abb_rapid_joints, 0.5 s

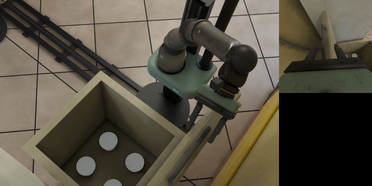R joints -35 24 29 33 -49 84 49, 528 362 1487, 79 10 -61, 0 -98 -17, 60. Torso joints 505. Camera 876 381 2284, -37 -25 -89, -62 78 4
MoveAbsJ [-35.0,24.4,29.1,32.8,-49.3,84.2,49.2], vmax, fine, tool0;
g_MoveTo 60.0;
Set_torso [504.9];

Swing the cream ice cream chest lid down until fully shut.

MoveAbsJ [-33.5,25.8,28.4,36.4,-48.8,79.2,51.2], vmax, fine, tool0;
g_MoveTo 70.0;
